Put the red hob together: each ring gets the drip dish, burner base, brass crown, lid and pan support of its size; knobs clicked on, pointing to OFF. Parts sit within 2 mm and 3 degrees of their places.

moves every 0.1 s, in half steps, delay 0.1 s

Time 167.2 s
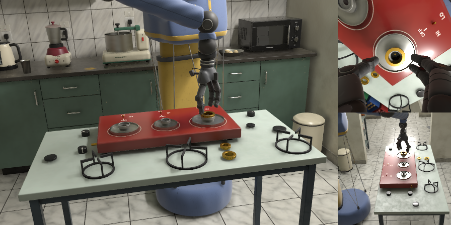C520 R538623608500600500558501582081t500447677i515551678m485551678e440493621

Rt500503500i500497500m500497500
R503490495500502500500i500498500m500498500
R506484485i500498500m500498500
R511486467500504500500t500504500i500497500m500497500
R516494451500508500500t500509499i500493499m500493499
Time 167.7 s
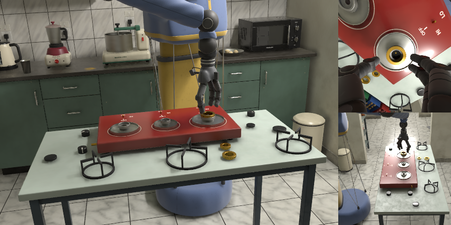C520 R538621606500600500558500581077t500450677i515550678m485549678e441493621

R521498434500510500500t500502500i500498500m500498500e531500490
R524498420500510500500t500498500e539498488
R526496413499508502500e544500490
R525498415497508501500e545506489
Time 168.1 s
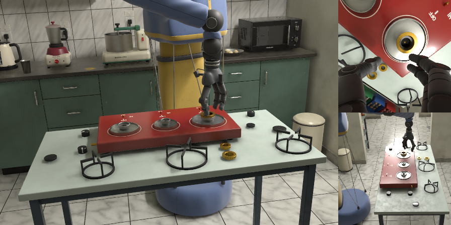C520 R541621594500600500563500578068t500455676i515546678m485546678e447492619

R525496415498510499500e547506490
R526494416498510499500
R523500419497508501500
R524500417497508501500
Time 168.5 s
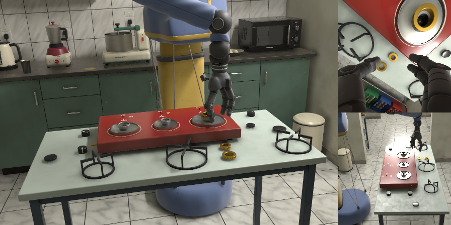C520 R546621575500600501568499573072t500452677i515547678m485546678e457492617

R523502414498510499500
R521510418498510499500
R516536435497508501500
R514562459497508501500e562546500
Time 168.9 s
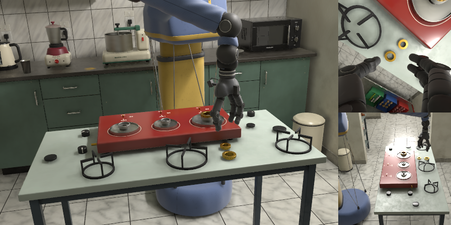C520 R550622557500600501573499569072t500452677i515547678m485547678e470496615

R507574483497506501500
R502570497
R497560505
R494546506
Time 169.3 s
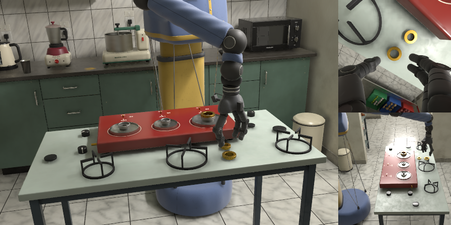C520 R552637548500600501576499565072t500452677i515547678m485547678e480505615

R497526505
R498514503
R501504503
hold
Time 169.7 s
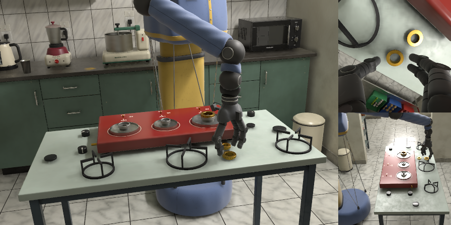C520 R552644548500600501576500565072t500452677i515547678m485547678e480509616

hold
hold
R501498503
R501502503
R501506503
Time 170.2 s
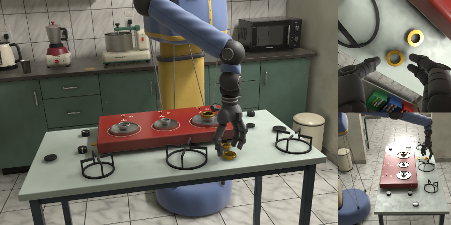C520 R552645548500600500576500565072t500452677i515547678m485547678e480510616

R502508501
R503508504
R503508504
R502508505
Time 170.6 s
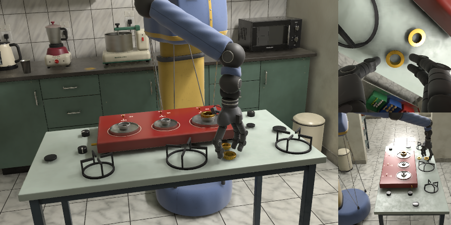C520 R552647548500600501576500565072t500452677i515547678m485547678e481511616

R500508504
R501508503
R502508501
R503508504
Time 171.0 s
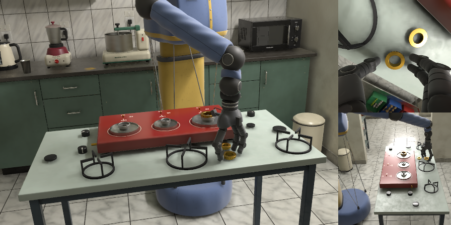C520 R552650548500600501576500565072t500452677i515547678m485547678e482513616

R501506503
R501496503
hold
hold
hold
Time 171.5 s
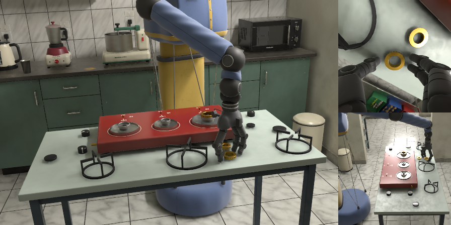C520 R552651548500600501576500565072t500452677i515547678m485547678e482514616

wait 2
Rt500502500i500498500m500499500
Rt500510500i500490500m500490500
Rt500512500i500488500m500488500
Rt500512500i500488500m500488500
Rt500512500i500488500m500488500
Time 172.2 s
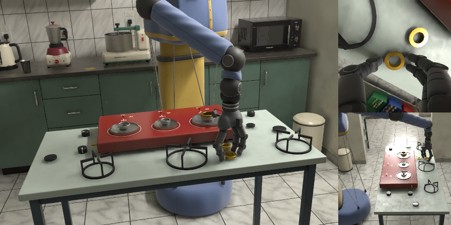C520 R552650548500600500576500565057t500460677i515539678m485540678e482514616

Rt500501500i500499500m500499500
Rt500504498i500498499m500499499
Rt500509497i500494498m500496498
Rt500511497i500492498m500493498
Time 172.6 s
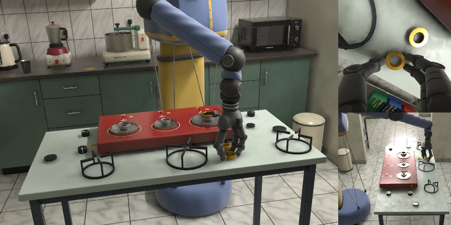C520 R552651548500600500576500565047t500465676i515535678m485534678e482514616

Rt500512497i500489497m500490498
hold
Rt500512497i500489498
hold
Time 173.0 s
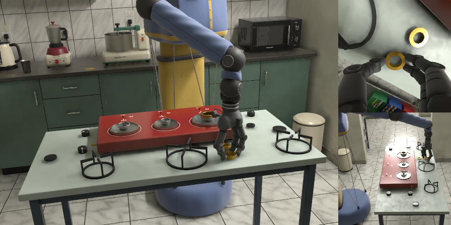C520 R552651548500600501576500565044t500466676i515534678m485533677e482514616

hold
R501490503
R498484503
R501474503
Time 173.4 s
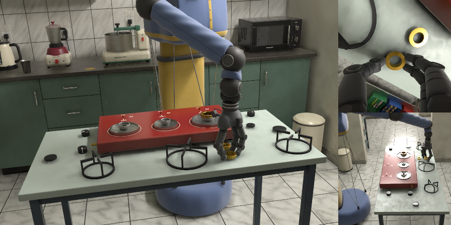C520 R552650548500600500576500565044t500466676i515534678m485533678e482513616

R503466504
R503454504
R501444503
R500430500
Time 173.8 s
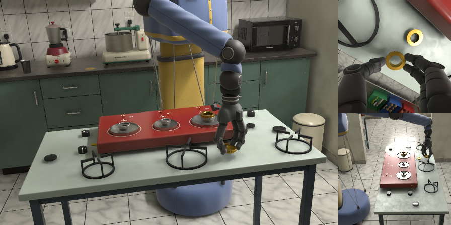C520 R552643548500600500576500565044t500466676i515534678m485533678e480510616

R498422503
R494420506
R486422508e479458500
R468438516e462464502
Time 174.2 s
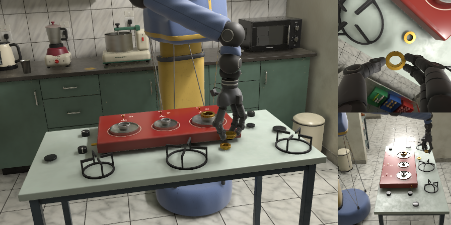C520 R551627549500600500576500565044t500466676i515534678m485533678e475501615

R450456524e447476505
R433476529e432488507
R427492532500502500500e426496509
R426502534
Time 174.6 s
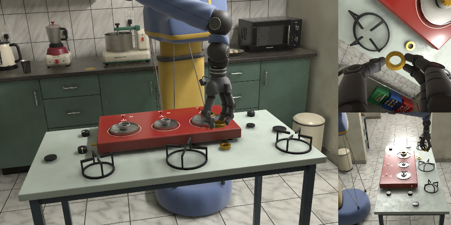C520 R540620554500600500576500565044t500466676i515534678m485533678e462494616

R431494530
R431498533
R431496530
R429494529
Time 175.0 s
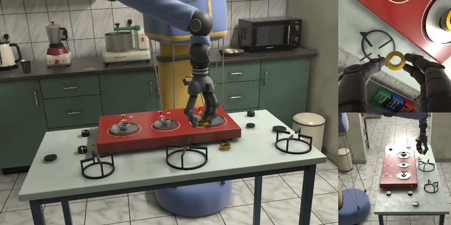C520 R525620560500600499576501565044t500466676i515534678m485533678e445493620

R426494530
R427496532e435496521
R428498531
R428498531
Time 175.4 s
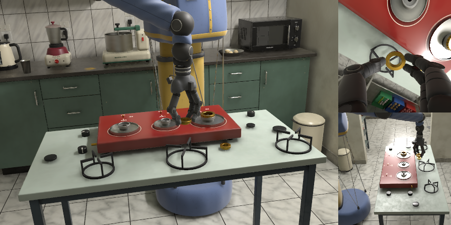C520 R509620566500600499576500565044t500466676i515534678m485533678e429492625

R428498531
R429496529
R429496529
R429494533
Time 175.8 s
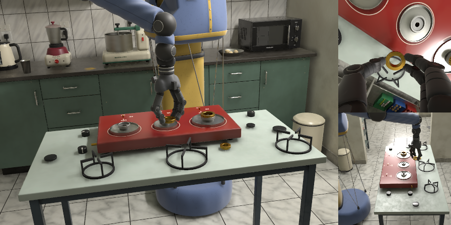C520 R493620572500600499576500565044t500466676i515534678m485533678e415492632

R428494535e438496536
R428496535e440496537
R427496532e439500539
R428496531e441502540
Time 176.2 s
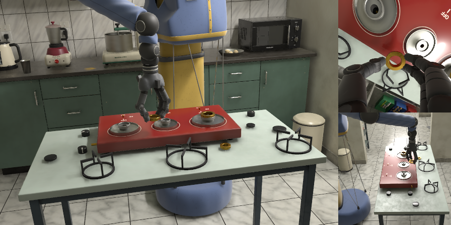C520 R478620580500600499576500565044t500466676i515534678m485533678e401491641

R428494531e444504542
R430494532e443504544
R430496532e448504544
R431498533e450506545
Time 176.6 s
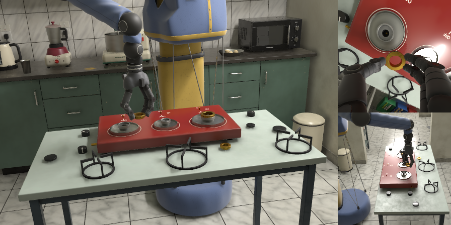C520 R462620586500600499576500565044t500466676i515534678m485533678e389491651

R432500531e454504545
R443510523
R458520518
R475524511
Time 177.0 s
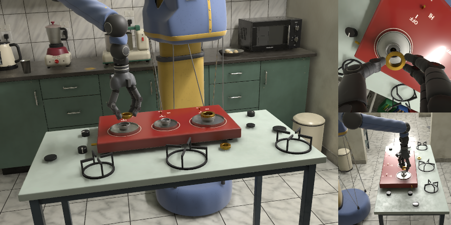C520 R449622591500600500576500565044t500466676i515534678m485533678e379492661

R487524507
R498516503
R500510504
hold
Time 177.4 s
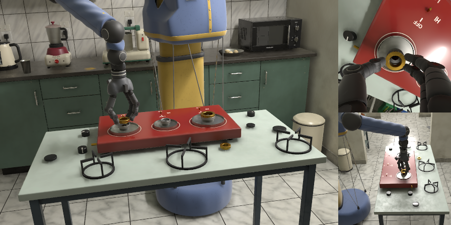C520 R447627592500600500576500565044t500466676i515534678m485533678e378494662

hold
hold
R502496501
hold
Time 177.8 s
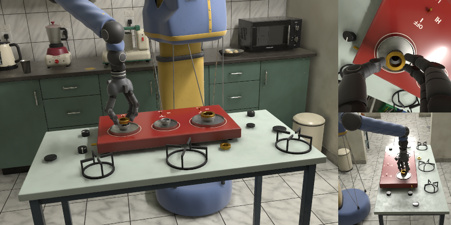C520 R446627592500600500576500564044t500466676i515534678m485533678e378494662

hold
hold
hold
R502496505
R502498505
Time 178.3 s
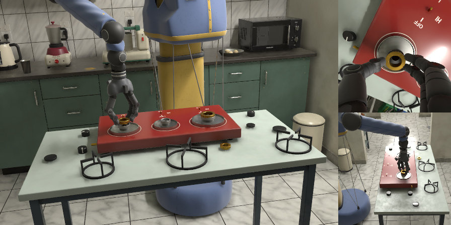C520 R446627592500600500576500564044t500466676i515534678m485533678e378494662

R501500503
R501500503
R501500503
hold
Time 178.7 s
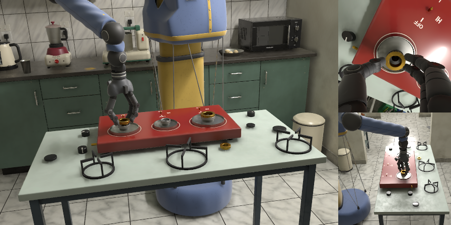C520 R446628593500600500576500565044t500466676i515534678m485533678e378495662

hold
R503496504
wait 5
R498496503
hold
R501498503
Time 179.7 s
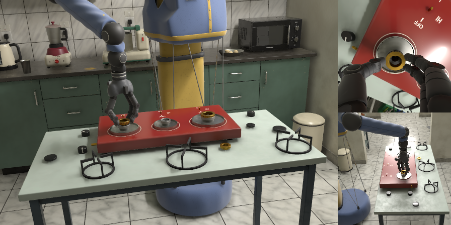C520 R446628593500600500576500565044t500466676i515534678m485533678e378495662

hold
hold
hold
hold
hold
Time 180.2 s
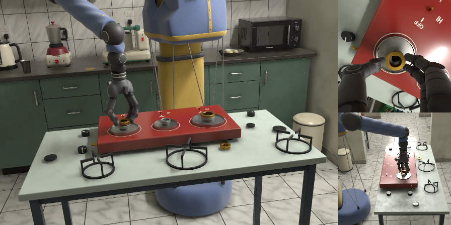C520 R446629593500600500576500564044t500466676i515534678m485533678e378495662

hold
R501498503
R501500503
R501500503
R503500504
R502500505
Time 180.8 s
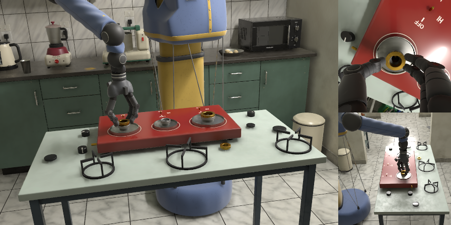C520 R446629593500600500576500564044t500466676i515534678m485533678e378495662

R501502503
R501502503
R501500503
R500500504
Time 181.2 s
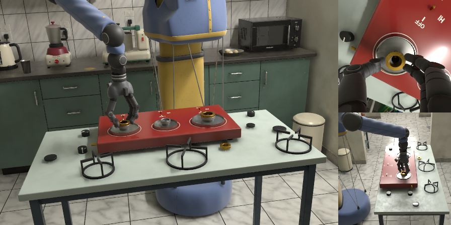C520 R446630593500600500576500564044t500466676i515534678m485533677e378495662

hold
R501496503
hold
hold
hold
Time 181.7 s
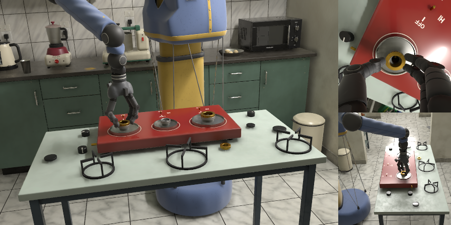C520 R446630593500600500576500564045t500466676i515534678m485533678e378495662

hold
hold
Rt500509498i500491498m500493499
Rt500504499i500497499m500497499
Rt500499500i500501500m500501500
Rt500498500i500502500m500502500
Rt500497500i500503500m500503500
Rt500496500i500504500m500504500
Rt500489500i500511500m500511500
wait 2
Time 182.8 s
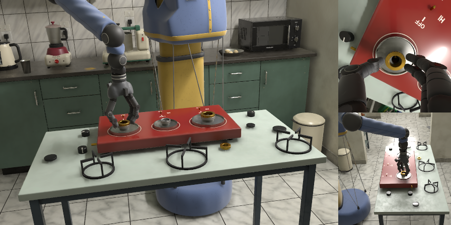C520 R446630593500600500576500564057t500460676i515540678m485539678e378495662

Rt500497500
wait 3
R501494503
R501490503
R501482503
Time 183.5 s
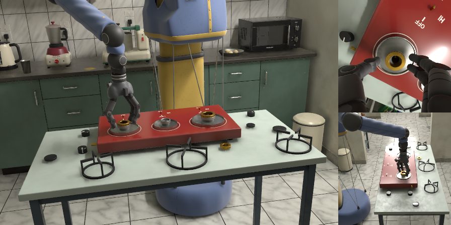C520 R446630593500600500576500564071t500452676i515546678m485546678e378495662

R500474504
R500466504
R503462504
R503472504
